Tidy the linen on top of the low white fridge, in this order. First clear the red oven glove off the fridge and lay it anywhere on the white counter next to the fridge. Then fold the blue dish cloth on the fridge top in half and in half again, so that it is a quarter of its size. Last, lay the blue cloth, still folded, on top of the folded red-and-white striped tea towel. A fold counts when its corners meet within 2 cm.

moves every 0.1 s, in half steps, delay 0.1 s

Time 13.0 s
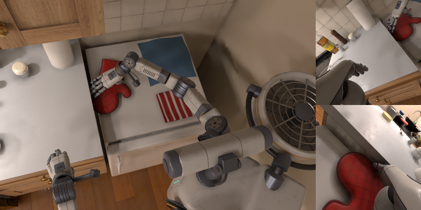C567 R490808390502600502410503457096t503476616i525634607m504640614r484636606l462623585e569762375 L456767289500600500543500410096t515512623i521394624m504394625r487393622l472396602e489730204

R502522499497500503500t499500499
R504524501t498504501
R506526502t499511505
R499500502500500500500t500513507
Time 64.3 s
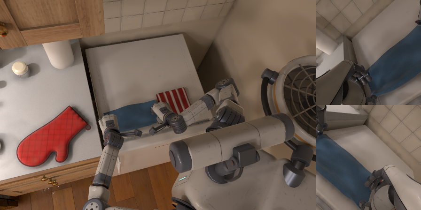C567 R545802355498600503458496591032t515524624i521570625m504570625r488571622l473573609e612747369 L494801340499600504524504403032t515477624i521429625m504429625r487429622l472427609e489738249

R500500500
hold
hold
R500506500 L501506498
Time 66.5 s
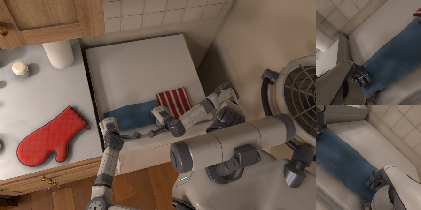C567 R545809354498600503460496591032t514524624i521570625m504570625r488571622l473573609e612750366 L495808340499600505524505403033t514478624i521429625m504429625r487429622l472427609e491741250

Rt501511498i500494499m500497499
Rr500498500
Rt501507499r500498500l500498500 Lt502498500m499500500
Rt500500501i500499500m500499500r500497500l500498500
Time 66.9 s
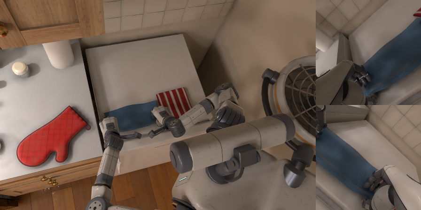C567 R545810354498600503460496591019t515532622i521565624m504567624r488566622l472567609e612750366 L495808340499600504524504403033t514477625i521429625m505430625r487429622l472427609e491741250

Rt500497501i500501501m500499501l500498500
Rt500496501r500498500l500498500
R500506500499500498500r500498500l500498500 L500512500496500499500
R500508500497500497500l500498500 L500512500494500500500
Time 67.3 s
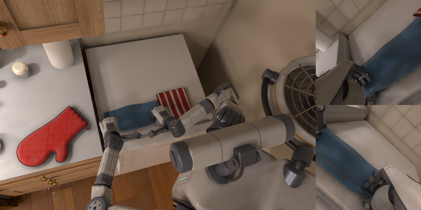C567 R545810354498600504460496591018t515532623i521565625m504566625r488563622l472565609e612750366 L495808340500600504524504403032t514477625i521429625m504430625r487429622l472427609e491741250

Rt500496501
L501510498
Lt502497499
Rm500500501
Li500500501m501500501
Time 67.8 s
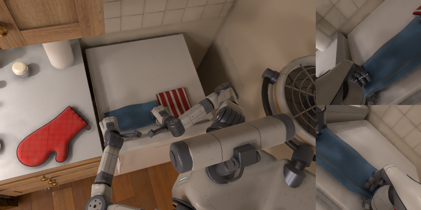C567 R545810354499600503460497591019t515531623i521565625m504566624r488561622l472563609e612750366 L495808340499600502524502403032t515476624i521429625m504430625r487429622l472427609e491741251

Li500500501
Rr500499500 Lt500501500
Lt499502500m500499501
Rt500500501i500499500m500499500 Lt499497501i500506500m500504501r500506500l500505500
Rt500504500i500497500m500498500 Lt499497501m500505500
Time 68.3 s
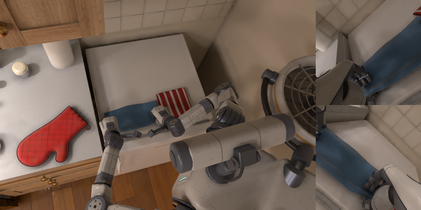C567 R545810354499600503460497591019t515531623i521565625m504565625r488561622l472563609e612750366 L494808340499600503524503403030t516476624i521431626m504431625r487429622l472427609e491741251

Rt501509498i500495499m500497500l500499500 Lt499496500i500506500m500505500r500506500l500505500
Rt501511497i500494498m500496499r500499500l500498500 Lt500495500i500506500m500505500r500506500l501505500
Rt501510497i500495498m500496499r500498500 Lt500495500i500506500m500505500r500506500l501505500
Ri500496499l500498500 L499512496t500495500i500507500m500505500r500506500l500505500
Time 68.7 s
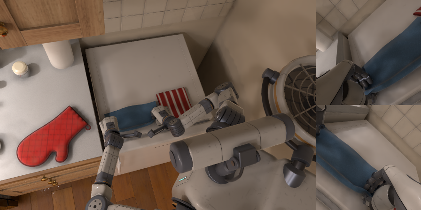C567 R545810354499600503460497591005t516540621i521559624m504561623r488560622l472562609e612750366 L495808340499600503524503403018t515471625i521438626m504437625r487438622l472434609e491741251

R502508499 Lt500495500i500507500m500505500r500506500l500505500
Rr500499500 Lt500495499i500507499m500504500r500506500l500505500
Rm500499501l500499500 Lt500495500i500507499m500504500r500506500l500505500
Rt500503499i500498500 L501514496t500495500i500506499m500504500r500506500l500505500
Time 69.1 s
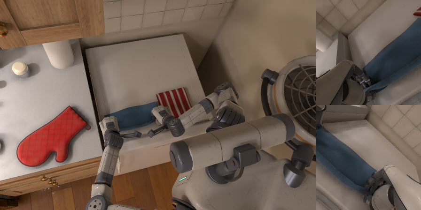C567 R545810354498600503460497591002t516541621i521558623m504560623r488558622l472560609e612750366 L494808340499600503524503403005t516465624i521446626m504443625r487445622l472441609e491741251

R503510497r500499500 Lm500504500r500506500l500505500
Ri500497499m500499500l500499500 Lt500494499i500505499m500504500r500505499l500505500
Rt500504499m500498500 Lt500493499m500504500l500505500
Rr500499500 L499512496i500504499m500504500l500505500
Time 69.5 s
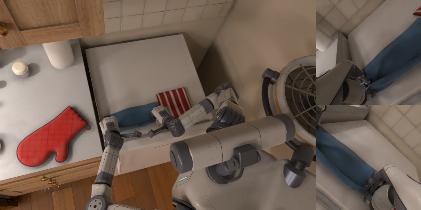C567 R545810354498600503460496591002t516541621i521557623m504559623r488557622l472559609e612750366 L495808340499600502524502403000t515464625i521449626m504448625r487452622l472447609e491741251

R501508498i500497500 Lt500497499m500505500
Li499502499m500503500
Rl500499500 Lt500490497i499504498m500501499
R503510497t500505498i500497499r500499500 Lt501484495i499507497m500501498
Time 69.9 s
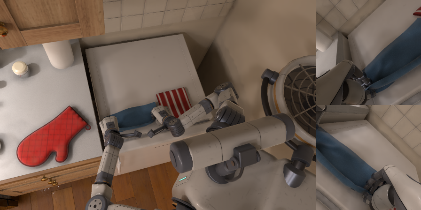C567 R545810354498600503460496591001t516541621i521557624m504558624r488556622l472559609e612750366 L495808340499600502524503403000t515464625i521450626m504451625r487453621l472451609e491741251

Ri500496499m500498500 Lt501480493i499510496m500502498
R502508499
R502508499497500497500t500505499
Rl501499500
Rr500499500
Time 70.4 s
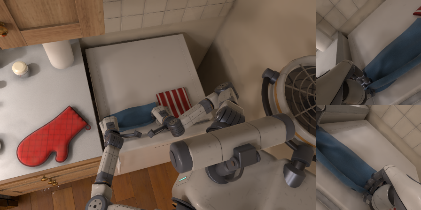C567 R545810354499600503460497591001t516542621i521557624m504558624r488555622l472558609e612750366 L495808340499600502524502403000t515462625i522450626m504449625r487453621l472451609e491741251

Rt500506498m500498500
Ri500495499l500499500 L499512498498500499500
hold
Rm500497500
R502508499r500499500l500499500 L499508498
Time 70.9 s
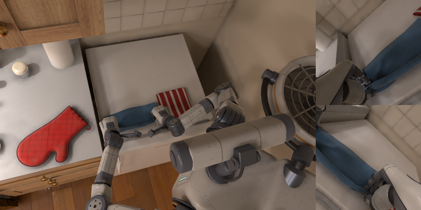C567 R545810354499600503460497592000t517542622i521556625m504558624r488554622l473556609e612750366 L495808340500600502524502403000t515462625i522450626m504449625r487453621l472451609e491741251

R502498501t500507498 L498500499502500501500
R500486506i499495498 L498486506504500501500
R496468513i499494498m500498499r500499500l500499500 L497470511506500502500
R495456517498500499500t500507497m500498499 L495456517510500503500t502482494
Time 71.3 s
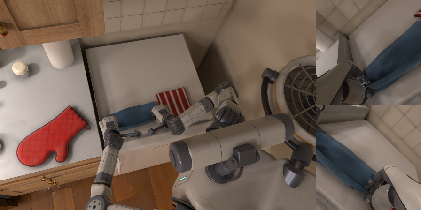C567 R545807355500600502460498592000t516542622i521557625m504556624r488553622l472555609e612749367 L494806341499600504524504403000t515461625i522449626m504449625r487453621l472451609e491741250

R492446527 L492444525511500503500
R490440533 L491440531511500503500
R490440541t500507498 L490440539512500502500i498510496
R489444545498498499500 L489444545512500502500
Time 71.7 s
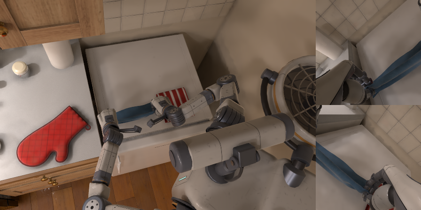C567 R543795361500600501460499592000t516542622i521557625m504555624r488553622l472555609e612744372 L492794347497599512524513404000t515461625i522449626m504449625r487453621l472451609e489738251

R485448550 L485448548510500503500
R484454552i500493498m500498500r500499500l500499500 L484452552510500503500
R483460557t500508497 L485460556510500503500e502478542
R481466563 L483466562510500503500
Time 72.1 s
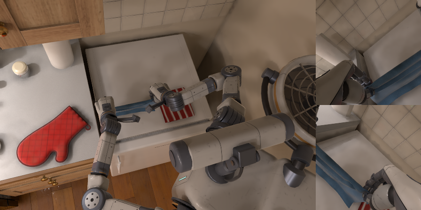C567 R540784372500600500459500591000t516543622i521557625m504555624r488552622l472554609e612735377 L489783358495598520523521405000t514461625i521449626m504449625r487453621l472451609e488734257

R482476566i499492497m500498499r500499500l500499500 L481476563508500502500
R482486568500500500500 L480486567506500502500
R479494569 L479494569506500502500
R479500569 L482500568
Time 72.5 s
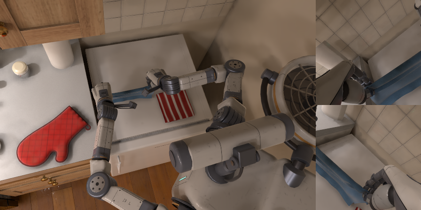C567 R535779387500600500459500591000t516543622i520557625m504554624r488551622l472553609e613728380 L485778373494597525523525406000t514461625i521449626m504449625r487453621l472451609e491730269

R482504559500500500500 L484504558504500501500
R488502547 L486504546504500501500
R491502535 L487502536504500501500
R493502523 L493500523
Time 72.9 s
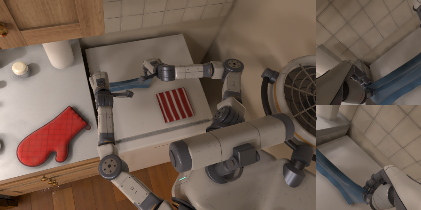C567 R532780399500600499459501591000t516543622i520557625m504554624r488551622l472553609e611728381 L482778384494596527523528407000t514461625i521449626m504449625r487453621l472451609e500727282

R495500511 L497502511
hold
hold
hold
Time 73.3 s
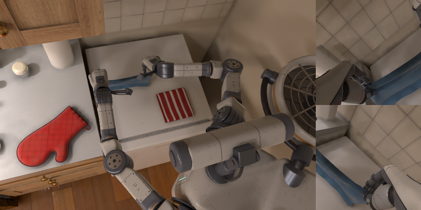C567 R531780401500600499459501591000t516543622i520557625m504554624r488551622l472553609e610729381 L481779387493596528523528407000t514461625i521449626m504449625r487453621l472451609e503727286

L500500500
hold
hold
hold
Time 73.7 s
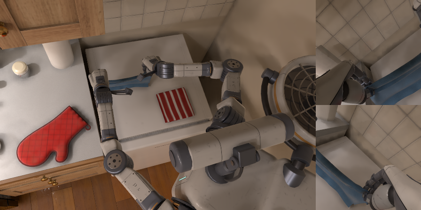C567 R531780401500600500459501591000t516543622i520557625m504554624r488551622l472553609e610729381 L481779387493596528523528407000t514461625i521449626m504449625r487453621l472451609e503727286

hold
hold
hold
hold
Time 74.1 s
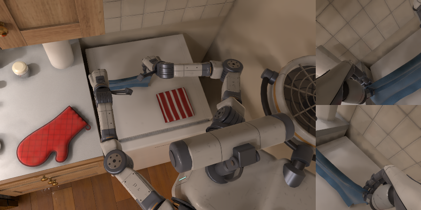C567 R531780401500600500459501591000t516543622i520557625m504554624r488551622l472553609e610729381 L481779387493596528523528407000t514461625i521449626m504449625r487453621l472451609e503727286

hold
hold
R503502489497500497500e499492504 L504502487498500499500
R508502473491500495500e501490504 L508502473494500498500
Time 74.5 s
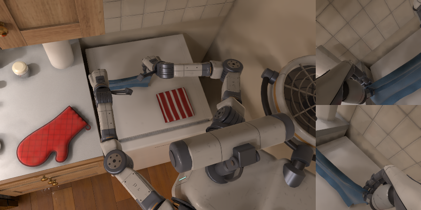C567 R531780401500600499459501591000t516543622i520557625m504554624r488551622l472553609e610729381 L481779387493596527523528407000t514461625i521449626m504449625r487453621l472451609e503727286

R510500459487500494500e501494502 L509502457489500497500
R516502446485500493500e502500499 L514504446484500497500
R521504431480500492500 L519506431480500496500
R522504419476500491500 L523508417479500494500e457490443
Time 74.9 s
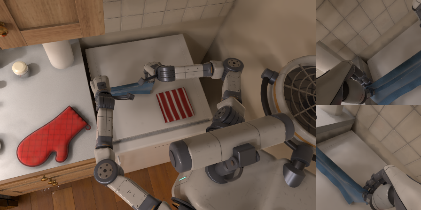C567 R534780390505599489460512591000t516543622i520557625m504554624r488551622l472553609e610727381 L484779376495598519523519405000t514461625i521449626m504449625r487453621l472451609e496727278

R522504413474500488500 L525508411477500493500
R524504413474500488500 L524508413475500494500
R524504413474500488500 L524508413475500494500
R524506415474500488500 L526510414477500493500
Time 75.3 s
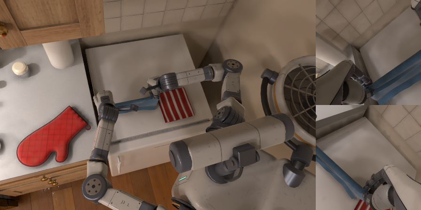C567 R540781371513595471462532587000t516543622i520557625m504554624r488551622l472553609e610729381 L489781357499600502524502403000t514461625i521449626m504449625r487453621l472451609e488725266

R521506423476500489500 L522510421477500493500
R518504434480500492500 L518508432479500494500
R516504446483500493500 L517506444483500495500
R514502454487500494500 L514504454487500496500
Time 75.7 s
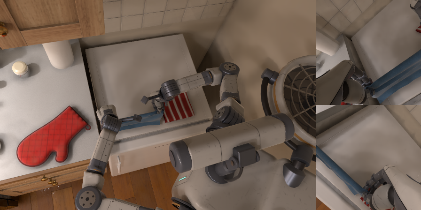C567 R544782354519588456465548580000t516543622i520557625m504554624r488551622l472553609e608733379 L494783340503599487524486404000t514461625i521449626m504449625r487453621l472451609e484724257

R510502466489500495500 L510502466490500497500
R505502476493500496500 L508502475492502498500
R502502488 L504502487
R501500496498500499500 L501502496498500499500e498490501
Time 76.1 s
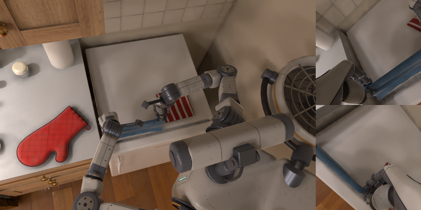C567 R546782347522584450467555577000t516543622i520557625m504554624r488551622l472553609e607736379 L497783333505598481523480405000t514461625i521449626m504449625r487453621l472451609e483723253

Le499492504
L499500502
hold
R499504504502500501500 L499502504
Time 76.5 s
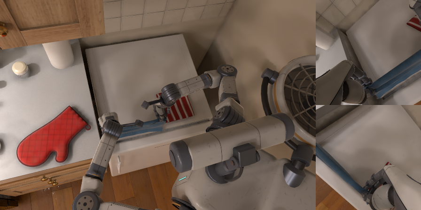C567 R547782347522583449467555577000t516543622i520557625m504554624r488551622l472553609e607736378 L497784332505598480523479405000t514461625i521449626m504449625r487453621l472451609e483722253

R498508508 L498508508
R495514515503498503500 L495514515
R494518521505498504500 L494518521
R491520529508500502500 L491518529501500502500
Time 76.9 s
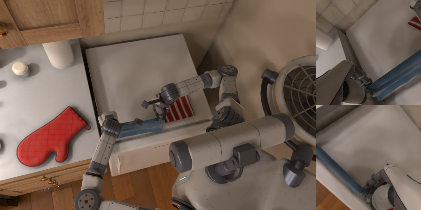C567 R546784349521585451465553577000t516543622i520557625m504554624r488551622l472553609e608736378 L496786335505598480523479405000t514461625i521449626m504449625r487453621l472451609e484723255

R489520536509500505500 L488518538505500504500
R487520542509500505500 L487518542508500502500
R488518547509500505500 L487518544508500500500
R488516547509500505500 L487516544508500502500
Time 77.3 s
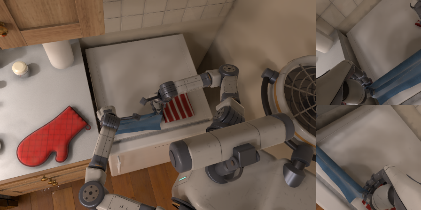C567 R543789358519588457464547581000t516543622i520557625m504554624r488551622l472553609e609735378 L493790343504599483524483404000t514461625i521449626m504449625r487453621l472451609e486726261

R486516546510500503500 L489516545508500502500
R488514538508500502500 L490514539508500502500
R491510529505500504500 L491510529506500502500
R496506520 L495506517504500501500
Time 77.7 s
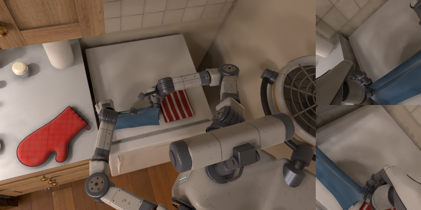C567 R541792367517591462463542583000t516543622i520557625m504554624r488551622l472553609e609734379 L490793352503599488524488404000t514461625i521449626m504449625r487453621l472451609e490728268

L498502508
R500502500502502501500 L499500502502500501500
hold
hold
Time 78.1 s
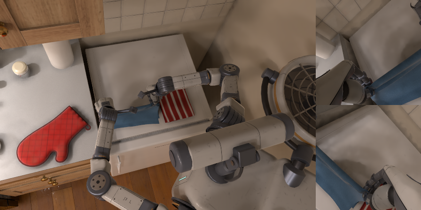C567 R540793369516592463463540584000t516543622i520557625m504554624r488551622l472553609e609734379 L490794354502599490524490403000t514461625i521449626m504449625r487453621l472451609e491729269

hold
R498508508 L500508506
R495518515502498501500 L498516514
R493528523506500502500 L495526524502500501500
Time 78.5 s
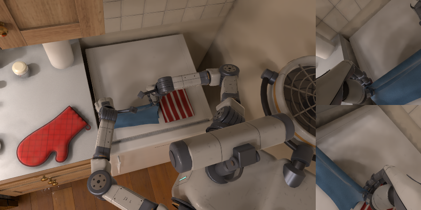C567 R540794370516592463463540584000t516543622i520557625m504554624r488551622l472553609e609735378 L490795355502599490524490403000t514461625i521449626m504449625r487453621l472451609e491729270

R492534527508500502500 L491532529504500501500
R491538529506500502500 L490536533
R491540531505500504500 L492536533504502501500
R493534529507500504500 L493530531
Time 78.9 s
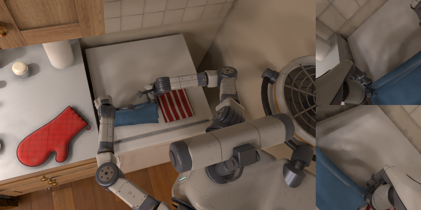C567 R538802376515593467462536585000t516543622i520557625m504554624r488551622l472553609e608737377 L488802361502600492524491403000t514461625i521449626m504449625r487453621l472451609e497732276

R494526525 L492522525
R494516519504500501500 L494512521
R495508515504500501500 L497508516
R498504508 L499504510
